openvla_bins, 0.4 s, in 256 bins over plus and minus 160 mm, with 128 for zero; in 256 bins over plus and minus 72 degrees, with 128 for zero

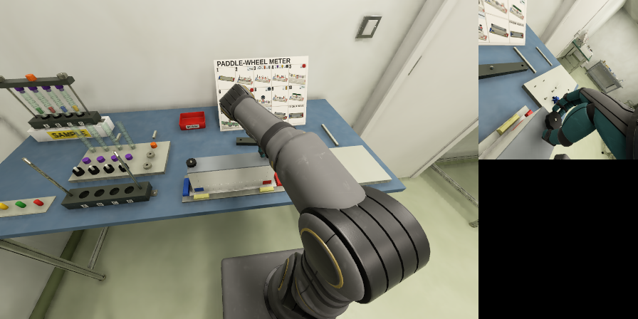R 96 -19 549, -1 68 73, 98 -14 14, 34, tips 13 16 105, 20 62 105, 5 62 105. Base. Head -7 47. Camera 529, 0 -68 -73

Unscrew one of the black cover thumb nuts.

128 128 128 128 119 118 67 128 132 128 128 124 128 128 129 128 128 128 128 128 128
